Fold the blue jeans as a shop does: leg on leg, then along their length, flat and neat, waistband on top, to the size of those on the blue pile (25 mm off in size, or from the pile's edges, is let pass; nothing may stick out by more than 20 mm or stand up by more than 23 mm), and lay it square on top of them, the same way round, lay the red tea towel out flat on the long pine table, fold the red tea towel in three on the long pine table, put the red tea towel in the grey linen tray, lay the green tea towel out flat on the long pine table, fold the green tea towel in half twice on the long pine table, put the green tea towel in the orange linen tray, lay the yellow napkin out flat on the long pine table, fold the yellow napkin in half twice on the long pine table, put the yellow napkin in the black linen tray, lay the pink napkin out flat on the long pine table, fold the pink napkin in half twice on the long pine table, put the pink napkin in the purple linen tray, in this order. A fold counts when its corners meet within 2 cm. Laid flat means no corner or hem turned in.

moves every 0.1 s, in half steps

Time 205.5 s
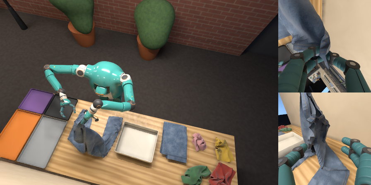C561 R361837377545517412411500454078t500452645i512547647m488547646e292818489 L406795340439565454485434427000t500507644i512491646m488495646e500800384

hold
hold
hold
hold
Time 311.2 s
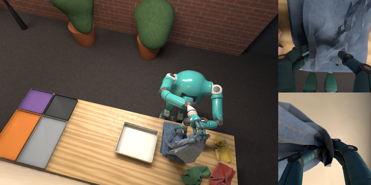C561 R602713298503472404507404529001t500491643i512509648m488509649e570776404 L630890353497599486402500522061t500540645i512460647m488463647e707837360

L500438492478500503500t500516500i500486500m500482500
L499454494484500504500t500519500i500480500m500477500
L499474496492500502500t500516500
hold
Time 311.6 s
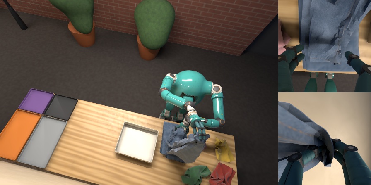C561 R602713298503472404507404529001t500491643i512509648m488509649e570776404 L630880352494596474402500522099t500558646i512442647m488442647e707831359

L500498502
Lt500501500
hold
L500500500
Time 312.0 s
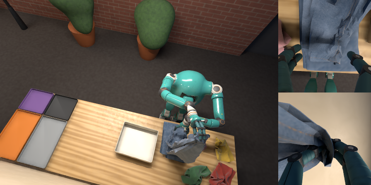C561 R602713298503472404507404529001t500491643i512509648m488509649e570776404 L630879352495597474403500522106t500562646i512439647m488439647e707831359

hold
hold
hold
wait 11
L498500507502500500500t500492500i500506500m500507500
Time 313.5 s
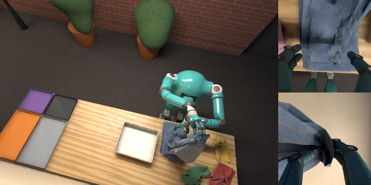C561 R602713298503472404507404529001t500491643i512509648m488509649e570776404 L630879352495597475403500522106t500562646i512439647m488439647e707831359

L495504514508500498500t500487500i500511500m500512500
L494510518514500497500i500511500m500512500
L495518520517500496500t500493500i500511500m500512500
L495522520519500495500t500496500i500511500m500512500
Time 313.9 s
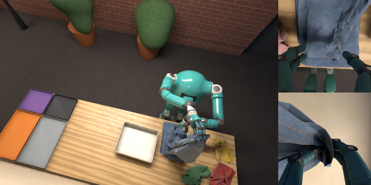C561 R602713298503472404507404529001t500491643i512509648m488509649e570776404 L629882355497599483403500522082t500550646i512451647m488452647e705832360

L494526518519500495500t500497500i500511500m500512500
L497532511519500495500t500494500i500511500m500512500
L499538504517500496500t500492500i500512500m500512500
L500544502512500497500t500491500i500512500m500512500
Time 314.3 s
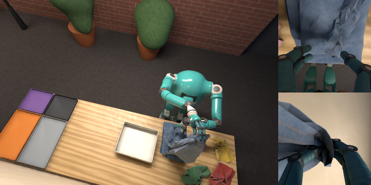C561 R602713298503472404507404528001t500491643i512509648m488509649e570776404 L628889358500600498403501522062t500544646i512464647m488466647e702837361

L502546500t500490500i500512500m500505500
L502540500t500488500i500506500m500506500
L500530500t500488500i500504500
L500516500t500497499i500504499m500505499
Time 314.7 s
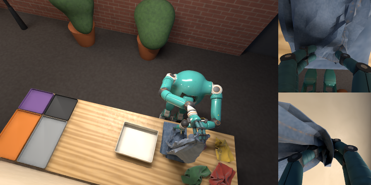C561 R602713298503472404507404528001t500491643i512509648m488509649e570776404 L628897358501600500403501522040t500531646i512474647m488474647e702841362

Lt500490497i500512497m500512497
Lt500497499i500502499m500502499
L500500502t500493499i500503499m500503499
Lt500501501i500495501m500494501
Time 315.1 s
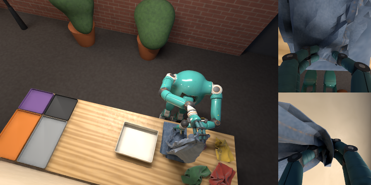C561 R602713298503472404507404529001t500491643i512509648m488509649e570776404 L628898358501600500403501522028t500525644i512480645m488480645e702841362

Lt500501501i500496501
Lm500496501
L500500500
hold
L500502500
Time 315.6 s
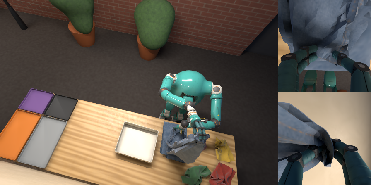C561 R602713298503472404507404529001t500491643i512509648m488509649e570776404 L628898358501600500403501522033t500525645i512476646m488476646e703841362

hold
L500504502
hold
L500502500
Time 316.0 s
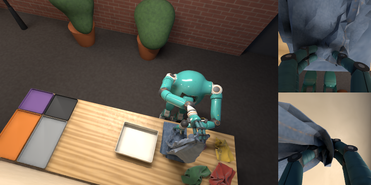C561 R602713298503472404507404529001t500491643i512509648m488509649e570776404 L628899358501600500403501522033t500525645i512476646m488476646e703842362

L500502500
hold
L500502500
L500502500i500499500
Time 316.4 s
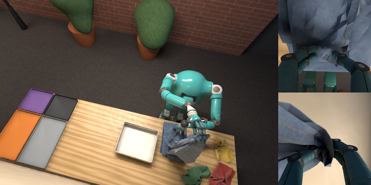C561 R602713298503472404507404529001t500491643i512509648m488509649e570776404 L628899358501600500403501522033t500525645i512476646m488476646e703842362

hold
hold
Lt500505501i500493501m500495501
L499502502500500502500t500513500i500483500m500487500
L496502501t500521500i500472499m500479500
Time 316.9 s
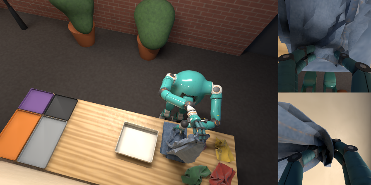C561 R602713298503472404507404529001t500491643i512509648m488509649e570776404 L628900358500600500403500522048t500533646i512468647m488469647e703842362

L496500501t500526499i500463497m500471499
L496500501t500534499i500458494m500464498
L496502501t500530499i500469497m500462496
L496502501t500518500i500488501m500479498
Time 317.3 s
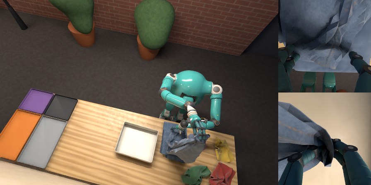C561 R602713298503472404507404528001t500491643i512509648m488509649e570776404 L627900358500600500403500522126t500570645i512423643m488428645e702842362

L496500501t500504500i500502503m500494500
L496500501t500500501i500507503m500504502
L496502501
L497504503t500501500
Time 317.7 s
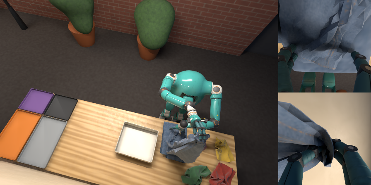C561 R602713298503472404507404529001t500491643i512509648m488509649e570776404 L626900358500600500403500522126t500572646i512428646m488428646e701842362

L497502503
L496502501
L494502501
L495504503
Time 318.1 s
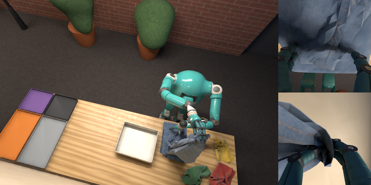C561 R602713298503472404507404529001t500491643i512509648m488509649e570776404 L625901359500600500403500522126t500572646i512428646m488429646e700843363

L497502503
L496502501
L496502501i500502501
L496502501
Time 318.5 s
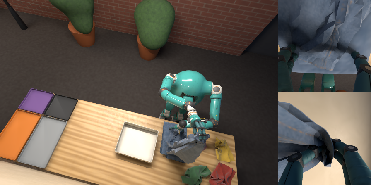C561 R602713298503472404507404529001t500491643i512509648m488509649e570776404 L624901359500600500403500522126t500572646i512427646m488429646e699843363

L496502501
L494502501500502502500
L494500501i500504502
L495502503m500502501
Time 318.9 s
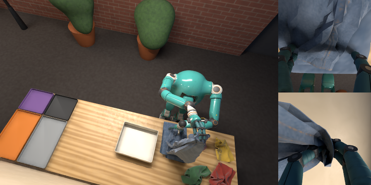C561 R602713298503472404507404529001t500491643i512509648m488509649e570776404 L623901359500600500403500523126t500572646i512427646m488428646e698843363

L495502503i500505502
L494502501i500506502
L494502501i500507502
L495502503i500507502
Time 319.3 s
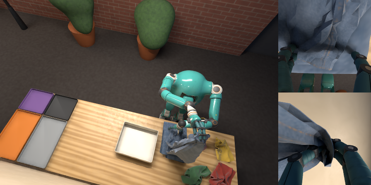C561 R602713298503472404507404528001t500491643i512509648m488509649e570776404 L622901359500600500403500523126t500572646i512427646m488428646e697843363

L495500503i500507502m500503501
L494502501i500507502
L496502501
L496502501
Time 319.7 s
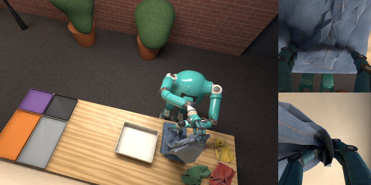C561 R602713298503472404507404529001t500491643i512509648m488509649e570776404 L622901359500600500403500523126t500572646i512429647m488429647e696843363

L494502501
L494502501
L495502503
L495502503
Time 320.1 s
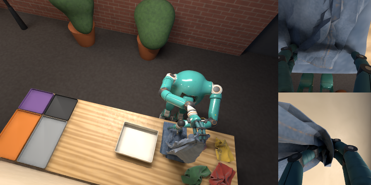C561 R602713298503472404507404528001t500491643i512509648m488509649e570776404 L621901360500600500403500523126t500572646i512429647m488429647e695843363

L494502501
L494502501
Li500506502
hold
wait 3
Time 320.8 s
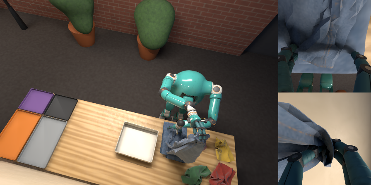C561 R602713298503472404507404529001t500491643i512509648m488509649e570776404 L620901360500600500403500523126t500572646i512429647m488429647e694843364

L501492498497500503500
L502480493493500504500
L505464486487500505500m500501500
L508452484481500505500i500499500m500499500
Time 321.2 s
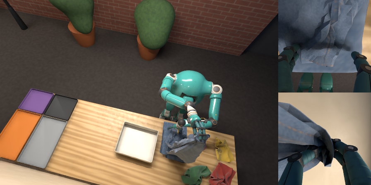C561 R602713298503472404507404529001t500491643i512509648m488509649e570776404 L620897358498600494403499523122t500572646i512434648m488431647e696840363

L512448481479500505500i500496499
L512450481481500505500i500495499
L511450479481500505500i500496499
L510452481481500505500i500498499
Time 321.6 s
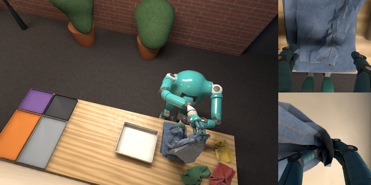C561 R602713298503472404507404529001t500491643i512509648m488509649e570776404 L623886353494598479403499523125t500572646i512430647m488429647e700833360

L509462486484500504500
L508474490488500503500
L503486495
hold
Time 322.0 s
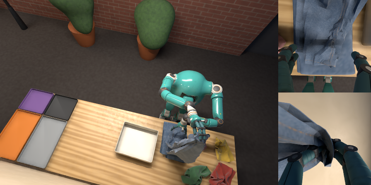C561 R602713298503472404507404529001t500491643i512509648m488509649e570776404 L624880351492595470403499523126t500572646i512429647m488429647e703830360

hold
L500500500
hold
hold
hold
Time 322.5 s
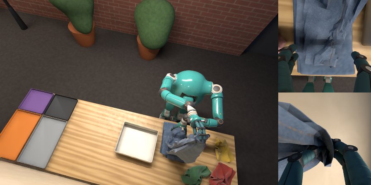C561 R602713298503472404507404529001t500491643i512509648m488509649e570776404 L624880351492595470403499523126t500572646i512429647m488429647e703830360

R500496500498500500500 L512494499498502500500t500496500i500504500m500503500
R500494498496500501500 L526490496496504501500t500488500i500512500m500511500
R501490496 L543484492493508504500
R501490496496500501500 L559478488489512505500t500491499i500511499m500510499
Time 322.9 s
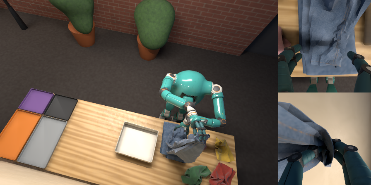C561 R601712297503470405507405530001t500491643i512509648m488509649e571776404 L631877349489594467404498528104t500561646i512441647m488440647e709829359

R503486495494500501500 L574470482487516505500t500494499i500511499m500510499
R501484494492500502500 L582466482487518507500t500495500i500511500m500511500
R499482494492500502500 L588464481485518508500t500494500i500513500m500512500
R501484494492500502500 L587466479485518508500t500493500i500513500m500512500
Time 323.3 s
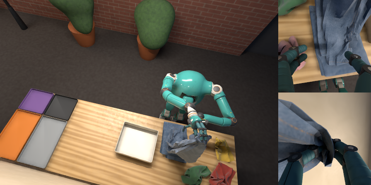C561 R602709296503466406508406534001t500491643i512509648m488509649e574775403 L649869345479589459409497540084t500554645i512454646m488453647e732825361

R501484494492500502500 L586466479485520506500t500492500i500505500m500511500
R500486492492500502500 L586468479485520506500t500492500i500505500m500505500
R501484494492500502500 L586468479485518508500t500491500i500503500m500504500
R501484494492500502500 L584468480485518508500t500491500
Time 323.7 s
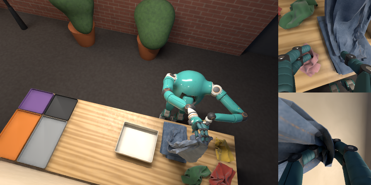C561 R602706294504462408509408538001t500491643i512509648m488510649e577775402 L667862340468582453415498553067t500544645i512461646m488460647e757820371

R501484494492500502500 L576472484487516505500t500499500i500503500m500504500
R501486494494500501500 L566476490489514505500t500491499i500510499m500511499
R499490496496500501500 L548482493491510504500t500497500i500502500m500502500
R498492499 L531486492495506503500t500488499i500506499m500506499
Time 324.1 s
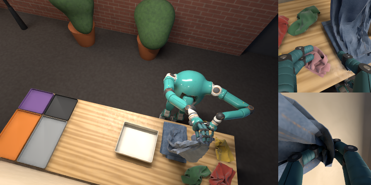C561 R602704293504459409510409541001t500491643i512509648m488510649e580774402 L679857338461577449421500561054t500538645i512466646m488467646e774815386

L515492494t500501500i500496500m500495500
hold
L500500500498500500500i500495501
hold
